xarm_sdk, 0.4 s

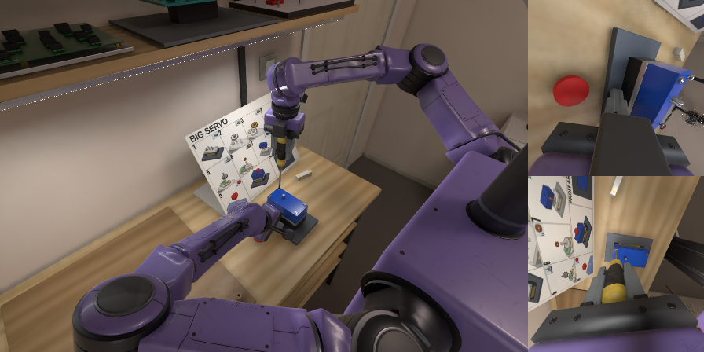R 485 -21 1100, 1 0 -100, -91 -42 0, 30. L 418 46 889, 7 -63 -77, 8 -77 64, 0. Base. Camera 108 388 1523, 54 -49 -68, -67 -75 1
right.set_servo_cartesian([484.9, -21.2, 1099.8, -179.8, -0.2, -65.1])
right.set_gripper_position(268)
left.set_servo_cartesian([417.9, 46.4, 889.1, 140.5, -0.3, 6.2])
left.set_gripper_position(0)
base.move(0.0, 0.0, 0.0)

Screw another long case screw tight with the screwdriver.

right.set_servo_cartesian([486.2, -21.0, 1096.7, -179.8, -0.2, -130.7])
right.set_gripper_position(185)
left.set_servo_cartesian([418.1, 46.4, 885.0, 140.9, 0.0, 6.2])
base.move(0.0, 0.1, 0.0)
